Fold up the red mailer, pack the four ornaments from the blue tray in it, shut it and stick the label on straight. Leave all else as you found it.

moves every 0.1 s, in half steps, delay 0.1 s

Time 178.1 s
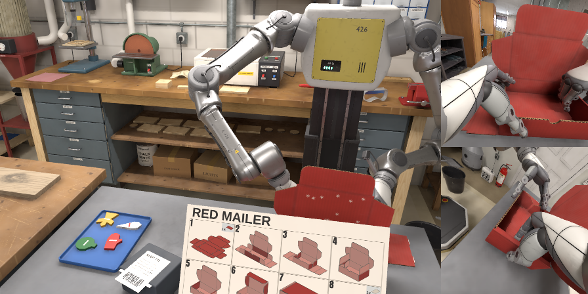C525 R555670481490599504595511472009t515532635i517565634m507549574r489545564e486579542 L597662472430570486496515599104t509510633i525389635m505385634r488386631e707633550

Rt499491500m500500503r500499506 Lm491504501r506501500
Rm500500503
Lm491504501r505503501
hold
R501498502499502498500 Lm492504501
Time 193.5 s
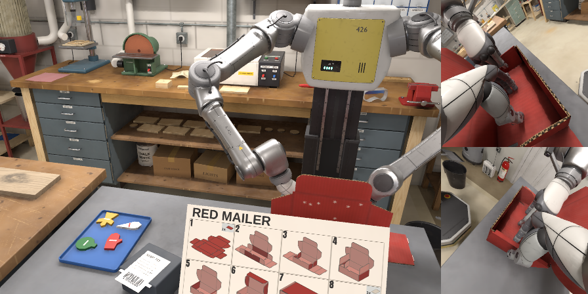C525 R554670482484599504594517471002t516536633i518559632m507548568r489546560e487575539 L583674472499600500598501479054t513484634i525414635m506414635r489414631e669561471

Rt502525490
Rt502524491 Lm501500501
Rt503523491i493485492
R498500507500498494500t503518494i492489495
R496492507498496486500t504514495i491491496
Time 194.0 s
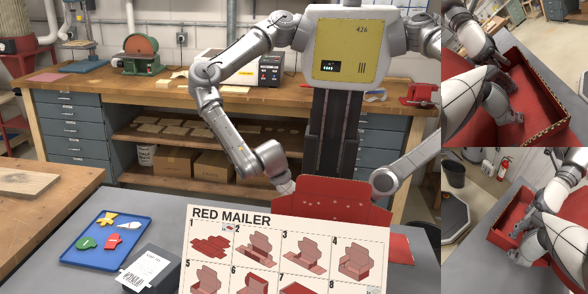C525 R554670481484599504594517470000t516537632i529556632m507548568r489546560e487575539 L583674472499600500598501479054t513484634i525415635m507414635r489414631e669561471

R495490505495496474500t504512497i493492497
R494492502491498467500t504508498i498494498
R492494502490500465500t504510498i500492498
R494496502490500465500t504509498 Lm500499501
R496502499494502477500t505508498
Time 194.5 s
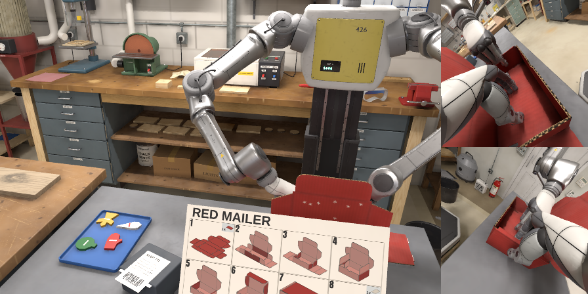C525 R554668482510599498595490472000t517539633i518560634m507548567r489546560e482586552 L583674472499600500598501479054t513485634i525415635m507415635r489414631e670562471

R498508499497502490500t504509498
R499512498t504508498
R500518500t504507499 Lt501496500
R500522500t504507499 Li500499500m500499501
R498526499t504506498
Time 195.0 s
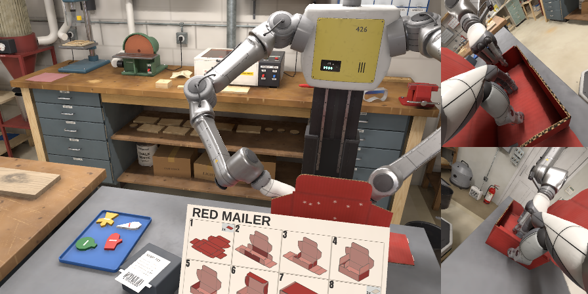C525 R553669482518598496594482471000t517539633i518560634m507548567r489546560e483592558 L583674472499600500598501479054t513484634i525415635m507414635r489414631e669561471

Rt500509498i501493498
Rt500509498 Lt501496500i501500500
Rt500509498 Lm499500501
R498524501t500508497 Lt501496501
Rt500508497
hold
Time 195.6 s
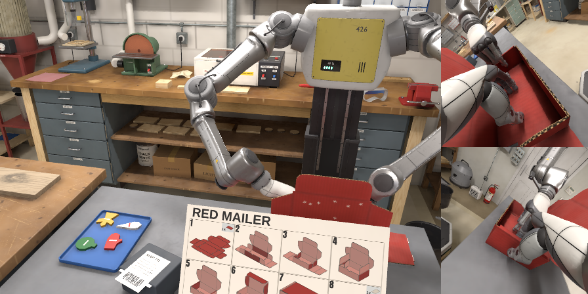C525 R553669482517598495594482472000t517539634i518560634m507549566r489546560e483593558 L583674472498600500598501478054t513484634i525414635m506414635r489414631e669561471

Rt500510497i501492497 L504522499i499500500
R498516501t501516494i502486494m500499502 L506514498m500500501
R496506501t502518493i503484493 L506506500
R486504510t501518494 L493504512
R472506525t501517494i503483493 L476504525501498502500m500501500
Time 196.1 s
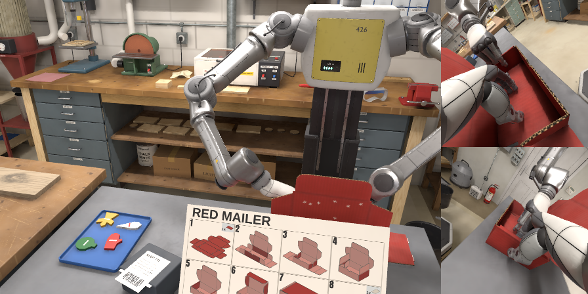C525 R553669482517598495594482472000t517539633i518560634m507549566r489546560e483592558 L583674472499600500598501478053t513483635i525414635m506413636r489414631e669561471

R463506537502498499500t501517494 L465504539t500498499
R462506542t501517494 L463504546
R464508541t501517494 L464504543501498502500
R465508537502498499500t501517494 L465504539t500499500m501501500
R465508537t501517494 L467504538
